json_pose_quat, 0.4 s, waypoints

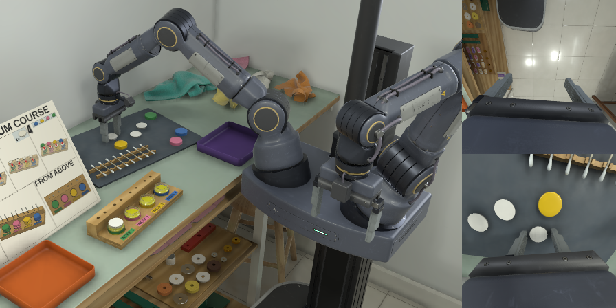R 185 -712 22, 0 0 -100, 99 16 0, 50. L 396 203 264, 0 0 -100, 0 100 0, 110. Base. Camera 1292 570 977, -69 -50 -52, -61 79 5
{"right": {"position": [0.185, -0.712, 0.022], "rotation": [0.000, -0.650, -0.760, -0.001], "gripper": 0.050}, "left": {"position": [0.396, 0.203, 0.264], "rotation": [0.001, 0.000, -1.000, -0.001], "gripper": 0.110}, "base": [0.000, 0.000, 0.000]}

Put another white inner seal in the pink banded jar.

{"right": {"position": [0.185, -0.712, 0.024], "rotation": [-0.001, -0.648, -0.762, 0.001], "gripper": 0.029}, "left": {"position": [0.396, 0.204, 0.264], "rotation": [0.000, 0.000, -1.000, 0.000]}}
